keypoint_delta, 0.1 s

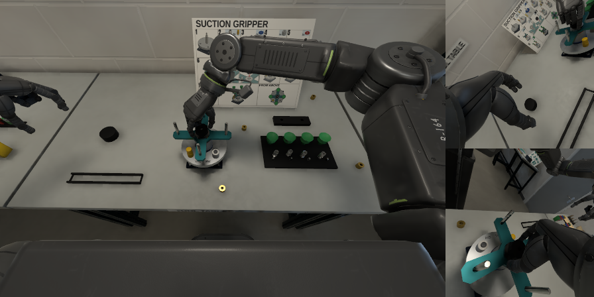R -59 363 295, 0 100 0, -82 0 -58, 28, tips 13 12 104, 12 67 106, 6 36 62, -8 34 55, -18 33 50. L -398 272 258, 0 100 0, -42 0 -91, 64, tips 12 -1 105, 20 -78 105, 5 -78 105, -9 -34 56, -18 -33 50. Base. Head 0 57. Camera 493, 0 84 54, 100 0 0

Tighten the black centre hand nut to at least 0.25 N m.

R501500500496499497504499503t500505500i501495500m500500499r500500500l500500499 L500500500498500496502500504t500500500i500500500m500500500r500500500l500500500 B500500500
